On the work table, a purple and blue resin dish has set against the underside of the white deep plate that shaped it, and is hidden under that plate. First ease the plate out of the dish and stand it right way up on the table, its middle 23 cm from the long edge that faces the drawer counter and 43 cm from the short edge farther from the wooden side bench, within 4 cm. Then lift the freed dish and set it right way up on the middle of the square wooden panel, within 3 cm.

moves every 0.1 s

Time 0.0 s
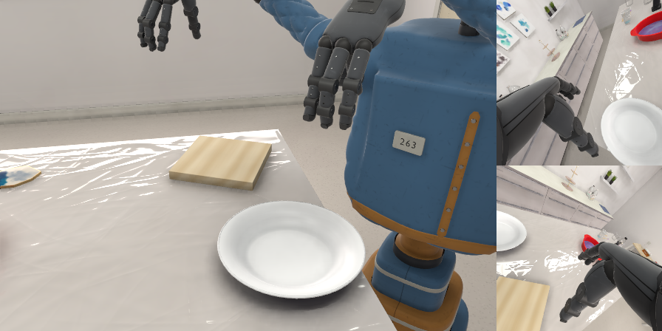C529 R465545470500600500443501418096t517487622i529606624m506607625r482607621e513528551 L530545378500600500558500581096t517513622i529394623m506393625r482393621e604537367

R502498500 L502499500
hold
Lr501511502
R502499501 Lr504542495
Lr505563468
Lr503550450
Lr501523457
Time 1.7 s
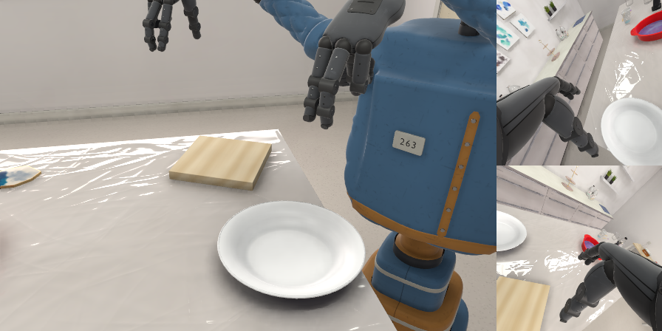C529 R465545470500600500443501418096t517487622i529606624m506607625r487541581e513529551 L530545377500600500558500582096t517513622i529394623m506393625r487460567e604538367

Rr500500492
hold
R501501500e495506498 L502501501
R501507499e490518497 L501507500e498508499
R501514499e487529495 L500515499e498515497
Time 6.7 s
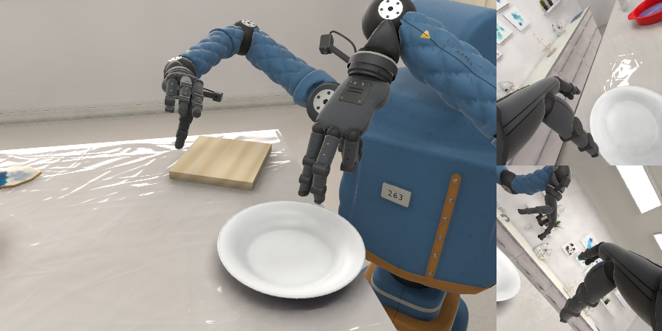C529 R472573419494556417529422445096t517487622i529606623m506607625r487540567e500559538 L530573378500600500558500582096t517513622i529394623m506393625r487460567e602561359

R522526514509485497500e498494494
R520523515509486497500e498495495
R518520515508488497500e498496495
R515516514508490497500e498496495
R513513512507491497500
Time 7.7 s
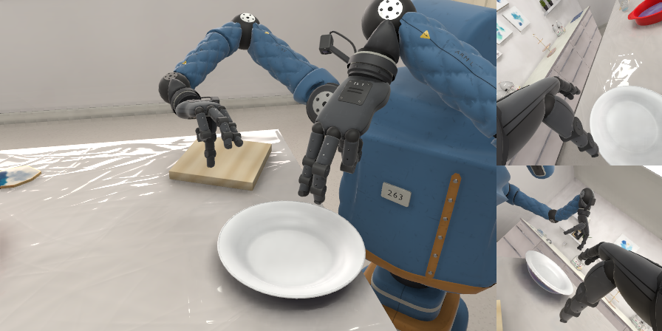C529 R487592431527572436542431441096t517487622i529606623m506607625r487540567e500555536 L530573377500600500558500582096t517513622i529394623m506393625r487460567e602561359

hold
hold
R502498500
R503497500
R503497501
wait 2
R502499500t500502501i500498501m500498500 L502500500t500498501i500502501m500502500
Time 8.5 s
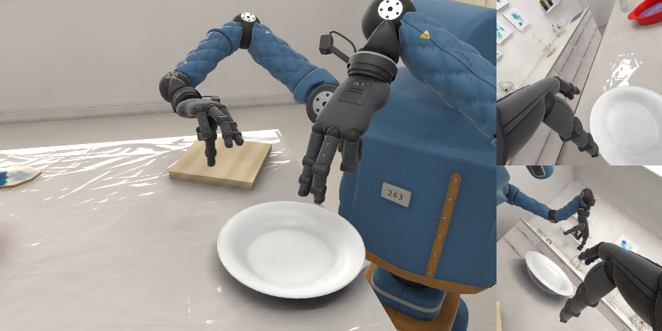C529 R487591431527572436542431441096t517487622i529606623m506607625r487540567e500555536 L530573378500600500558500582096t517513622i529394623m506393625r487460567e602561359

Rt500505502 L503500500499501501500t500495502e506496497
R503500500t500517504i500492502m500491501r500500498 L505501500499503502500t500483504i500508502m500509501r500500498e508497494
R504500500t500502501i500497501m500496500r500501500 L506502501499504503500t500497501i500503501m500504500r500500501e509500492
R504501500500501501500t500502500i500496500m500496500r500500501 L506504501498505503500t500498500i500504500m500504500r500500501e510501491
R504502499500502500500t500503501i500497501m500498500r500500499 L507505500497506504500t500497501i500503501m500502500r500500499e512500490
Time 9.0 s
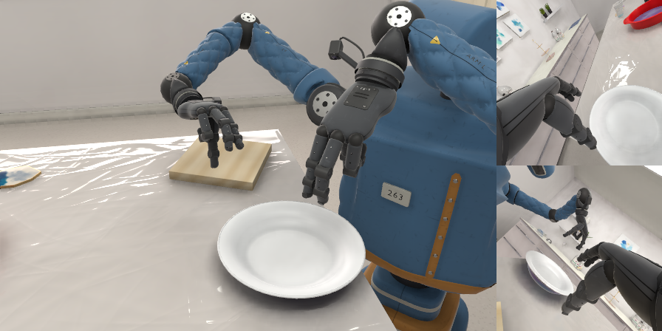C529 R488592431526572436542432440088t517495624i528600625m506600625r487541566e501555536 L531575377496600497563504578088t517504624i528400625m506400625r487460567e607560356

R505502499t500519502i499489501m500491500r500500497 L508506501497507505500t500482502i499510501m500509500r500500497e517498488
R506504499500501501500t500502499i500497499m500496499r500500501 L509508502497508505500t500499499i500502499m500504500r500500501e518498488
R506504499500502501500m500496499r500500502 L510509502497508506500t500504498m500504500r500500502e521500486
R506504499499502500500t500493498i500501499m500496500 L511510501497509506500t500507498i500499499m500504500e522501486
R506503499499502500500t500501499i500496500 L512511500496510506500t500500499i500504500e521505486
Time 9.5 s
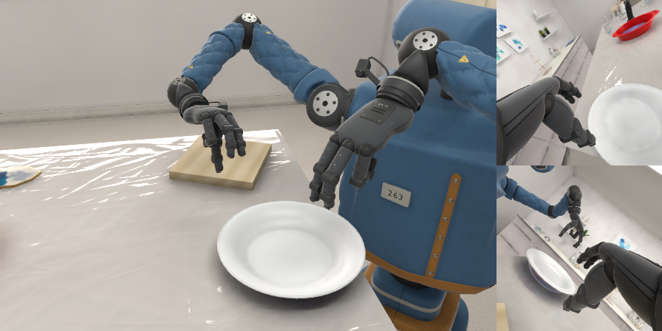C529 R490595430524572435540432439077t517501624i528595625m506594624r487540567e501556538 L535579378486599493571515568078t517500624i528404625m506406625r487460567e618559348

R506503499500502500500t500505500i500496500r500500499 L512512500495511507500t500497500i500505500m500505500e520513484
R506504499500502500500t500518500i499491500m500492499r500500497 L513512500496511508500t500496500i500504500e521516483
R507505498500502500500t500503500i500497500m500495500r500499500 L513512500496511508500t500496500i500504500m500505500
R507505498499502500500t500502500i500495500m500496500r500500501 L513512500495512507500t500496500i500505500
R507505499499502500500t500504500i500496500m500497500r500500501 L513512500495512507500t500496500m500505500
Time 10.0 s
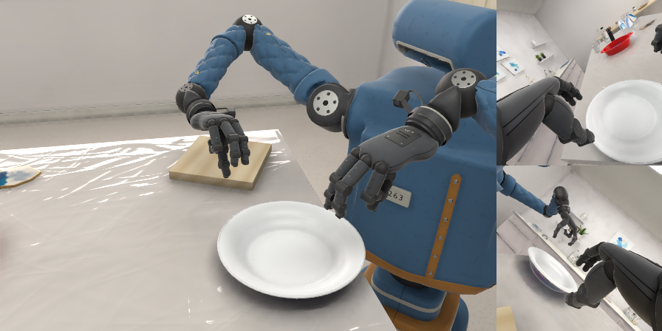C529 R492598429522571433538431438059t517510624i527587625m506585624r487540566e502557539 L540586378470595489581531550067t517496624i527411625m506413625r487460567e630567340

R507505499500502501500t500501500i500499500m500498500r500500501 L513513500495512508500t500496500i500505500m500504500
R508505498500503501500t500503500i500495500m500495500 L512513499495512508500t500494500i500505500m500505500
R508505497t500502500 L512514500495512508500t500496500i500505500m500504500
R508506498500502500500t500503500i500495500m500495501 L512514501495512508500t500494500i500505500m500505500
R507506499499503500500t500503500i500495500m500496501 L512513500496512508500t500496500i500505500m500504500
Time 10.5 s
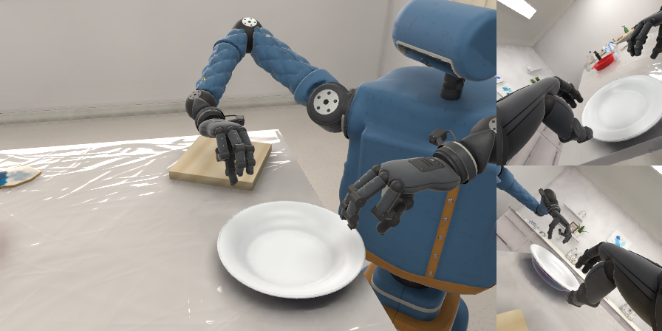C529 R496602427518571432535431437049t517514624i527580625m506579625r487540567e502559540 L546595378452587488584549524052t517489624i527420625m506421625r487460567e644580333

R507505499t500503500i500495500m500495500 L513513499496511508500t500494500i500505500m500506500
R507505498500502500500t500504500i500495500m500496500 L512513499495511507500i500505500
R507505497500502500500t500504500i499495500m500494500 L510512499495511507500t500496500i500505500m500505500
R506505498500502500500t500504500i500495500m500496500 L510511499496510507500t500496500i500505500
R506505499500502501500t500505500i500497500 L511511499497510506500t500496500
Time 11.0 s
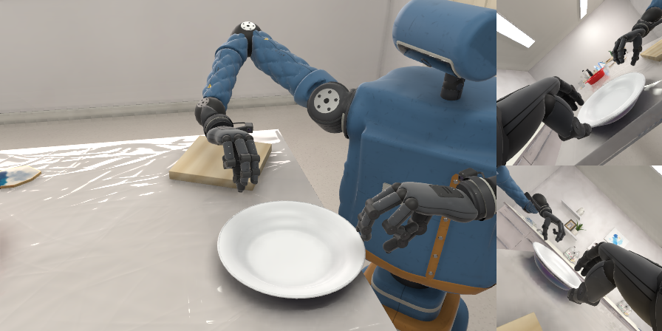C529 R499606426515570431532430436036t517519624i526572625m506572625r487540567e501562541 L551602377438578493579562502038t517482624i526427625m506428625r487460567e661593332

R505503499t500507499i500496499m500496499r500500499 L510510500497509506500t500495500
R505502499499501500500t501513498i499493499m500493498r500500497 L509509500497508506500t500494499i500503499m500504499r500500499
R505503499499502500500t500501500i500501500m500501500r500501500 L507508499497507505500t500498500i500501500m500501500
R504502499m500503501r500500501 L507507499497506504500
R504501500500501500500m500504501 L506505500498505503500i500499500m500498500
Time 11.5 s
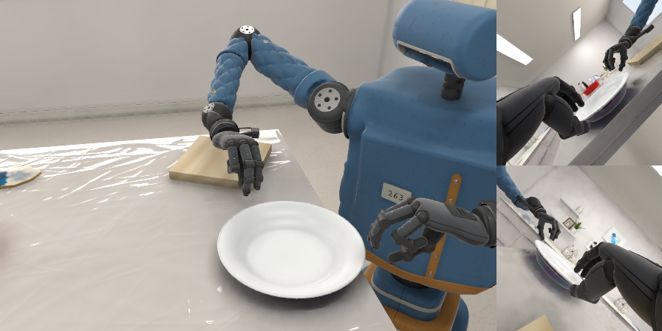C529 R501608425513570429531430436027t517526623i526569624m506570624r487540566e501565542 L555607377430572498571569486030t517477624i526430625m506430625r487460566e673600335

R503501500i500501500 L505504500499504503500
R503501500 L504502500499503502500r500500501
Rt500499500 L503501501499502501500
hold
hold
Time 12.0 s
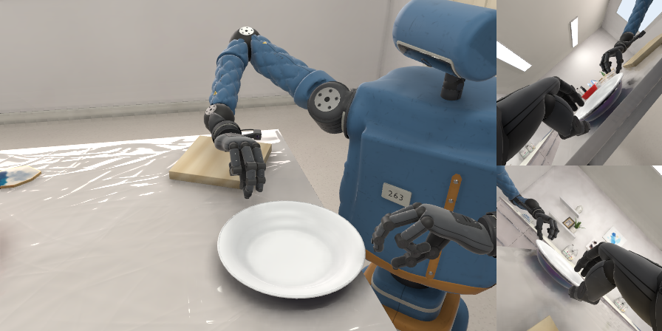C529 R502609425512570429530430436031t517523624i526571625m506571625r487540567e501565542 L557609377428569500568571482032t517477624i526430624m506429625r487460567e676602336

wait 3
L501498501
L502498501
L502498501
hold
hold
R501500500t500502500i500498500m500498500 L500499500t500498500i500502500m500502500
R502501499t500506499m500497499 L499500500t500494499i500501500r500500499
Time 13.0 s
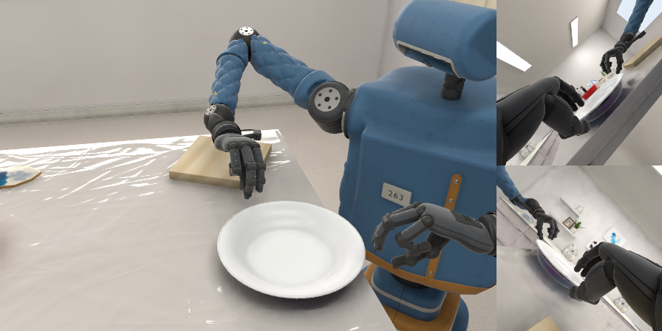C529 R502609424512570429530430436030t517523624i526570624m506570625r487540567e501565542 L557608377428569500568571482031t517477624i526430624m506429625r487460567e676601336

R502502497t500503500m500498500 L498501501500501501500t501483496i499507499m500507498r500500497
R502502496499500500500t500506499i500498500m500497499 L496501502t500498500i500503500m500503500r500500499
R502503495t501516495i499492498m500492497r500500498 L494503501499501502500t501491498i500504499m500505499r500500499
R502504494499500500500t500502500i500499500m500499500r500501500 L493504501499501502500t499506502i500499501m500499501r500500502
R503504493498499499500t501508498i500495499m500496499r500500498 L493504501499501502500
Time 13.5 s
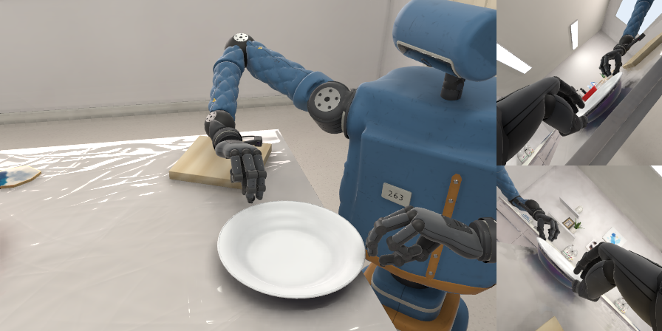C529 R502611421513569428530429437013t517535622i525565624m506564623r487540566e497569540 L553610377426567501566572480017t517468623i525434624m506435624r487460566e673605335

R502504493t499491503i500503501m500503502r500500501 L493503501499501502500r500500501
R502504493499500500500i500502501 L493504500500501502500e494505500
R503503492499500500500 L493503500500501503500
R503502492499499500500 L494503501499501503500
R503502493499499500500 L494502501499502502500
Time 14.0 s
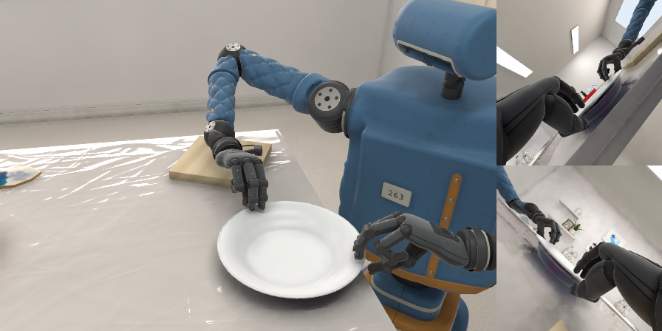C529 R503614416514567427530427439022t516528624i525567625m506566625r487540567e492575537 L549613377423564502562575477022t517472624i525434625m506434624r487460567e670609336

R503501494498500500500 L495500500
R502501496 L496500501500501501500
R502500497 L497499502
L498499501500500501500
R501499500
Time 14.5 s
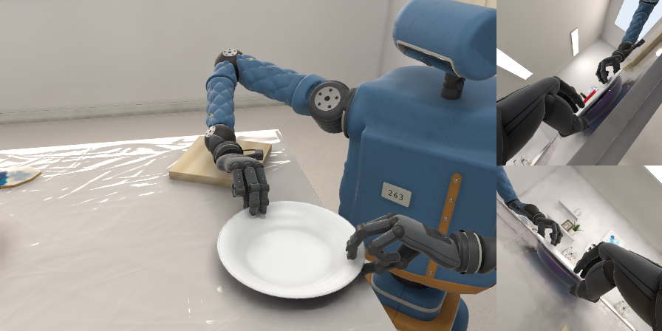C529 R503615414514566426530426440022t516528624i525567625m506566625r487540567e490578536 L546613378422563503561576476022t517472624i525434625m506434624r487460567e667610336

hold
hold
R501497500t500503500i500497500m500497500 Lt500497500i500503500m500503500
R501496500t501507498i500497499m500498499 L500499500t501494499m500502500
R501497500t502518495i499492498m500492497r500500498 Lt502483495i499508497m500507497r500500498
R501497500t500503500i500496500m500496500r500500501 L500500501t500497500i500504500m500504500r500500501
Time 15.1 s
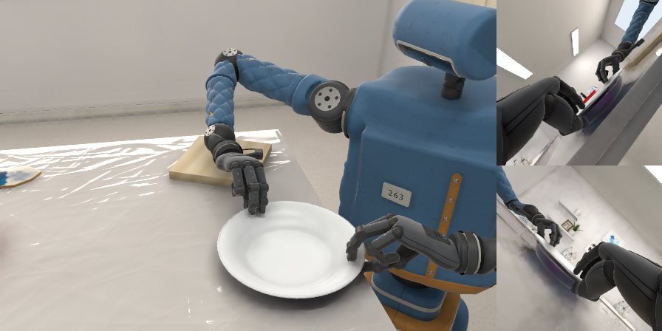C529 R503614414514566426530426440010t517536622i525562624m506563623r487540566e490578536 L546613378422563503561576477011t517465622i525438624m506437624r487460566e667611336

Rt501506498i500496499m500497499r500500499 Lt500494498i500504499m500503499r500500499
Rr500500498 Lt501485494i499509497m500507497r500500498
Rt500505498i500497499m500498499r500500497 Lt502479491i499511496m500509496r500500497
Rt500504499m500498500r500500497 Lt503478489i499513495m500510495r500500497
Rt500505499i500496499m500497500r500501498 Lt504476488i499515494m500511495r500500497
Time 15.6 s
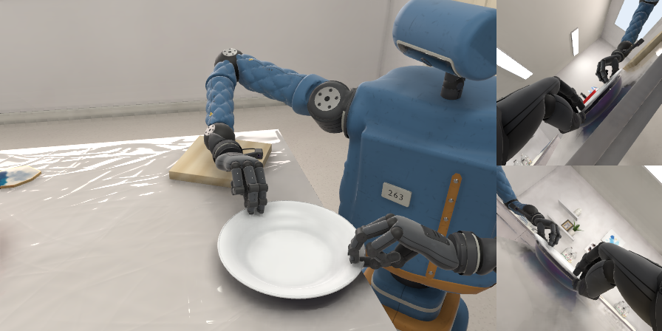C529 R503614414514566426530426440003t517539621i525559624m506559623r487540563e490578536 L546613378422563503560576477001t517458621i525441623m506442622r487460563e667611336

Rt501506499 Lt504475487i499516494m500513494r500500497
Rt501507498i500495499m500497499 Lt504474487i499517494r500500497
Rt501509498i500494499m500497499r500500499 Lm500513494r500500497
Rt501510496m500496498
Rt501512496i499493498m500495498 Lr500499498
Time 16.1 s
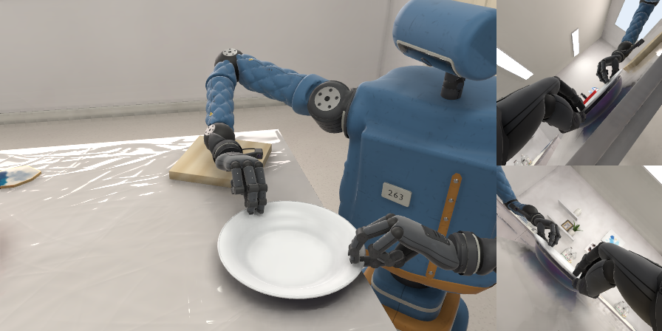C529 R503614414514566426530426440001t517540622i525558624m506557623r487541561e490578536 L546613378422562503560576477000t517458621i525442624m506443623r487460559e667611336

R501498500t501513495i499492497m500494498r500500499
Rt501514495 L501498501
R502496501t502515494i499491497m500493497 L501497501m500513493r500499499
R502495501t502516494 L501495501
R502494501t502517493i499491497m500492497r500501499 L502494501
R501494501t502519492i499490496 L501494501
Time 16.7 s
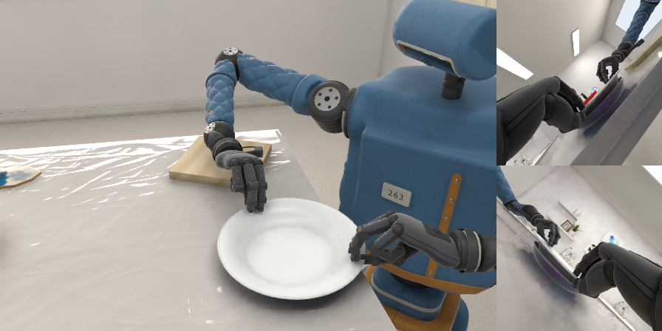C529 R503612414514566426530426440000t517540622i524558624m506556623r487541560e491578536 L546612378422562503560576477000t517459621i525442624m506444622r487458557e666610336

R501495501 L501494501
R501496501t503520491i499488495m500491495r500500499 L501495500
R502496501t503521490
Rt503522490i499487495m500490495 L501498500
Rt503523490
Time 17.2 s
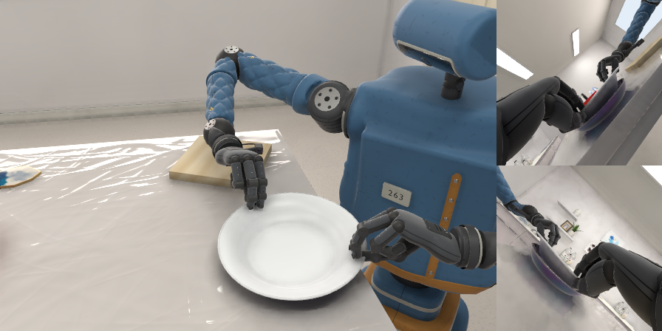C529 R503610414514566426530426440000t517541622i524558624m506556623r487542559e491577536 L546610378422563503560576477000t518459621i525442624m506444622r487458557e666609335

Rt503524489i499486495r500500499 L502498501t504473486i499517493m500510495r500499499
Rt504525488m500489494
hold
Rt504526487i499484493m500488493
hold
Rt504528486m500487493r500501499
Rt504529485i499484493m500487492
hold
Rt505530484i499483493m500486492r500500499
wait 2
R501498501500500501500 L501498501499500500500
